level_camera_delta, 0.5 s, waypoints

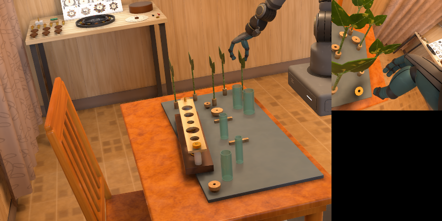R 229 676 1834, -5 100 -8, -85 0 53, 39, tips 13 13 105, 18 64 105, 4 65 105. Base. Camera 845, -5 43 90, 99 11 0

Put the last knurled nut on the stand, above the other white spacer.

R494629495502492498501t500501500i500500500m500501500 B500500500
